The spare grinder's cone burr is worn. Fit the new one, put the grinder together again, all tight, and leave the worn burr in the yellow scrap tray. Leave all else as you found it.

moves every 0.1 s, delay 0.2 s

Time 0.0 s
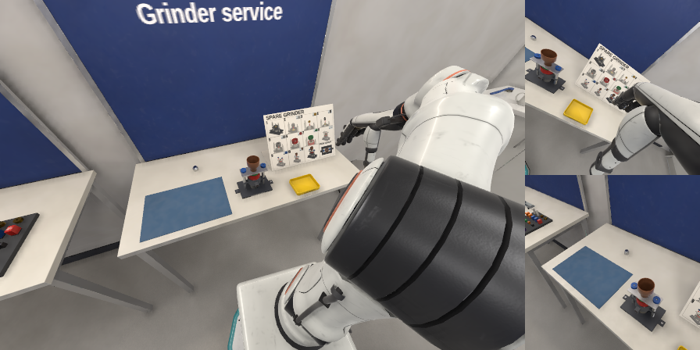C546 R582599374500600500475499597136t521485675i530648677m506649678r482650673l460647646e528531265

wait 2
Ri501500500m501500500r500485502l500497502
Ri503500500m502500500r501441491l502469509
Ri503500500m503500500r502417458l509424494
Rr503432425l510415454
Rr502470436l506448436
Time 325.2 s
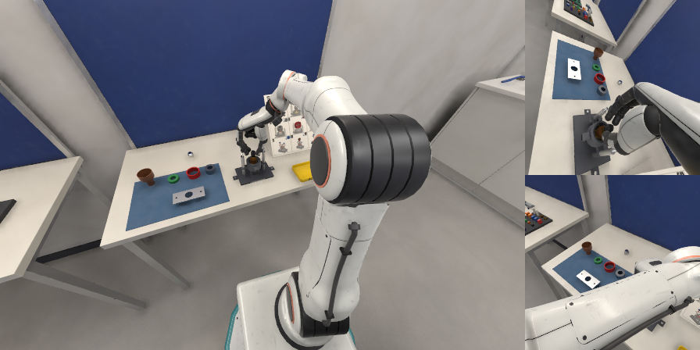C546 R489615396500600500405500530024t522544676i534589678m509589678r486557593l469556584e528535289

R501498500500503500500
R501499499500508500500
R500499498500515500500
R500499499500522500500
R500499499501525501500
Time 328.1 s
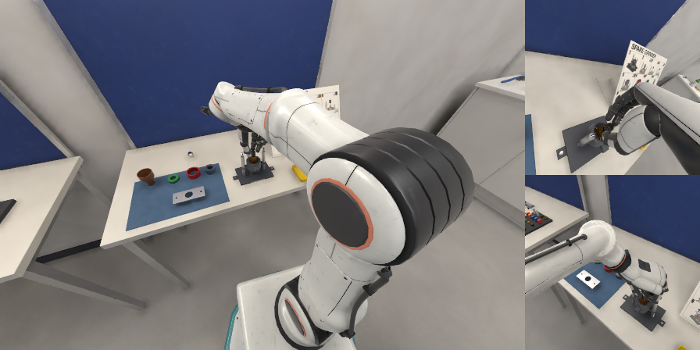C546 R488615396500600501549499587024t522544676i534589678m509589678r486558594l470556584e526532275

hold
Rt500504500i500495500m500495500
Rt500504500i500495500m500495500
Ri500495500m500499500
Rt500499500i500495500
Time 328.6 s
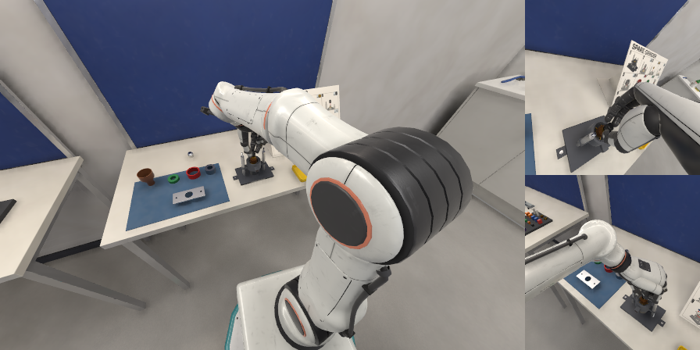C546 R488615396500600501549499587016t522548676i534584678m509585678r486558594l470556584e525532275

R501499499500497500500t500505499i499498499m499496498
R501500499500492500500t501515495i498494497m499490496r500500496l500500497
R501500499500485500500t502521493i498491496m499488495
R501499499500478500500t502522492i498489496m499488495r500500496l501500496
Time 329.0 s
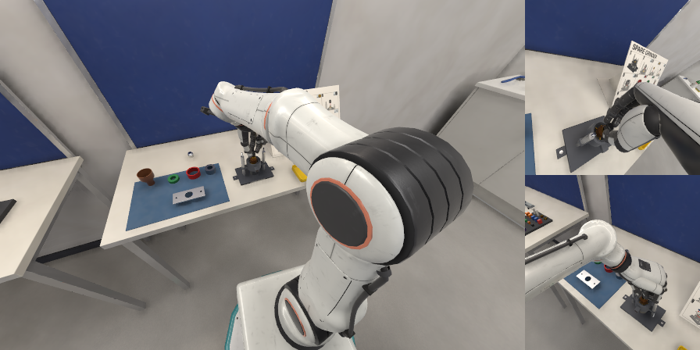C546 R488614396500600501547499588013t522548677i534581679m509584678r486558594l470556584e526532275

R501499499500475501500t501523492i498489496m499488495r500500496l501501496
R501499499500475501500t501524491i498488496m500488495r500500496
R501499500501477501500t500524491r500501496l500501497
R501499500501479501500i497489496r500501496l500501497
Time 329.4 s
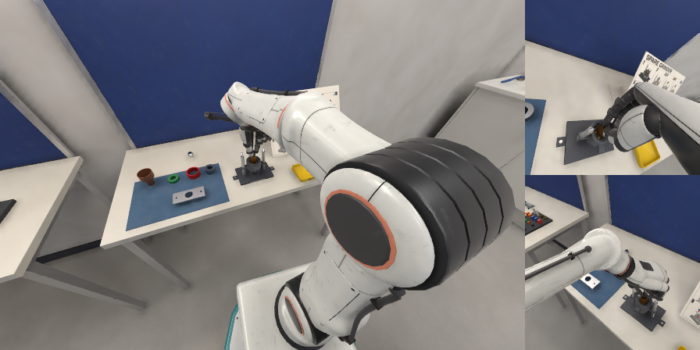C546 R488615396501600500520500598008t523551676i534580677m508582678r486557589l470556580e528532270

R501499500501481501500
R501499500500482501500r500501496l500501497
R501499500500484501500
R500499500500484501500r500501497l500501497
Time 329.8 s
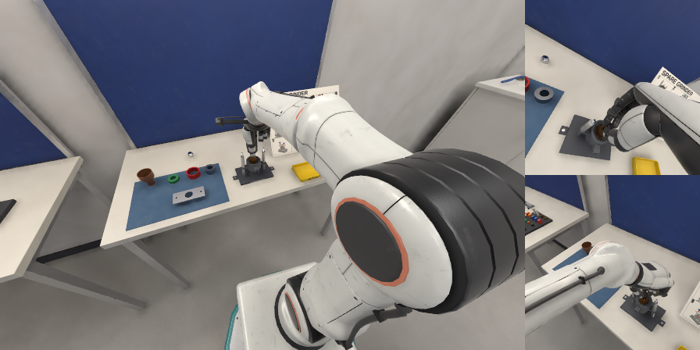C546 R488615396501600501487499599008t523551676i533579678m509582678r486558584l470558576e530532267

R500499500500484501500
R501499500500484501500t500525491i498490496r499502498l500501499
R500499500500484501500
R500500500499483500500
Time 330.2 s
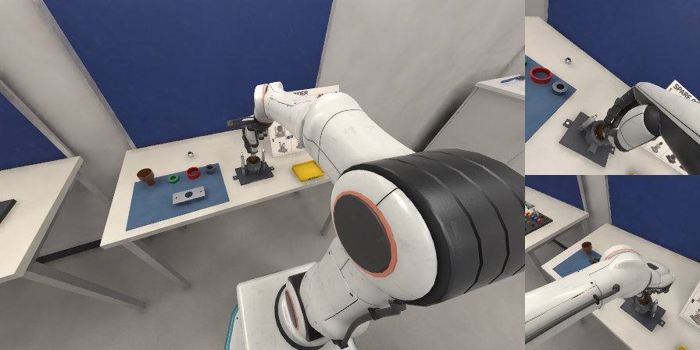C546 R488615396500600501463499593008t523551676i533579677m509581678r486559580l469559572e529532268

R500499500499481500500
R500499500500480501500
R500499500500479501500
R499499500499478501500t499525491
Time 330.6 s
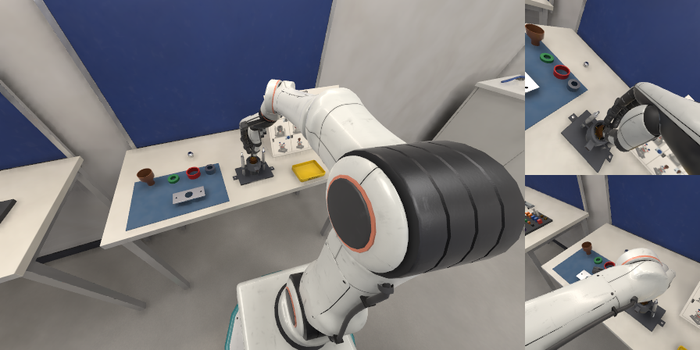C546 R489615396501600501440500580008t523551676i533579677m509581678r485560579l469560572e529532272

R499499501499477501500
R500499500499475501500
R500499500499477500500
R499499500499481500500
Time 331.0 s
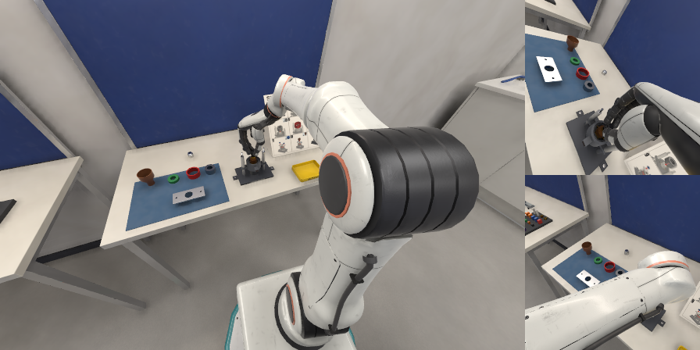C546 R489615396500600501417499556008t523550676i533579677m509581678r485560579l469560572e528533280

R499499500499488500500
R499499500498495501500t498525490
hold
R499499500499500500500
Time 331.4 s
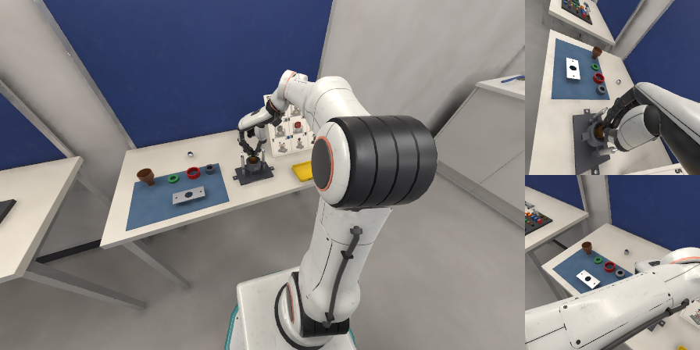C546 R489615396500600501405500531008t523550676i533579677m509581678r485560579l469560572e528534288

hold
Rt499513496i499495498m500495498
Rt500500501i500500501m500499500
Rt500499500i500501500m500501500
Rt500499500i500502500m500502500
